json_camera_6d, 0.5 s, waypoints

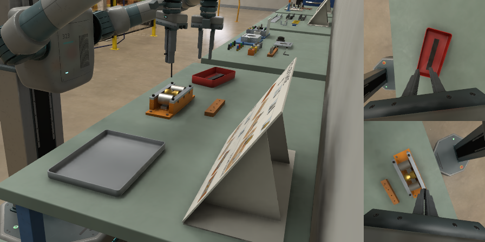R -44 -225 1332, -5 92 39, -60 -34 72, 4. L 98 -277 1558, -5 92 39, 98 12 -16, 32. Base. Camera 467, 5 -92 -39
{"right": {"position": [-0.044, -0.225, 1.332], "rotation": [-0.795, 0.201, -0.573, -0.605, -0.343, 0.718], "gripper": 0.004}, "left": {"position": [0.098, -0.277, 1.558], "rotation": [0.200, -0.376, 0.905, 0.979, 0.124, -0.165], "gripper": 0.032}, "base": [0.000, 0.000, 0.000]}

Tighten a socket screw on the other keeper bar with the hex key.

{"right": {"position": [-0.041, -0.207, 1.344], "rotation": [-0.790, 0.209, -0.577, -0.612, -0.338, 0.715], "gripper": 0.000}, "left": {"position": [0.098, -0.277, 1.558], "rotation": [0.200, -0.376, 0.905, 0.979, 0.124, -0.165], "gripper": 0.032}, "base": [0.000, 0.000, 0.000]}
